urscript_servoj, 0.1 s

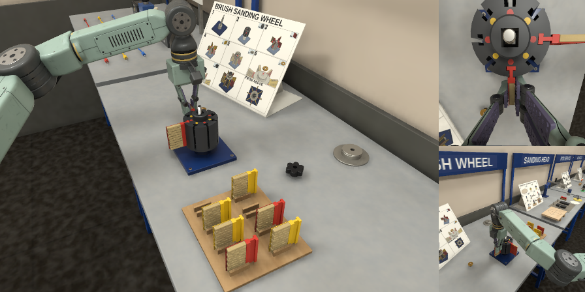R joints -66 105 81 78 77 101 76, 748 248 951, 2 0 -100, -100 1 -2, 8. Torso joints 596. Base. Camera 499 -480 1396, 33 73 -60, 90 -43 -2
servoj([-1.1594, 1.8390, 1.4118, 1.3682, 1.3372, 1.7588, 1.3255])
rq_move(238)
set_torso([0.596])
set_base([0.000, 0.000, 0.0000])

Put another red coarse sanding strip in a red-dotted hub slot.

servoj([-1.1595, 1.8358, 1.4104, 1.3687, 1.3314, 1.7598, 1.3321])
rq_move(254)
set_base([0.000, 0.000, -0.0002])
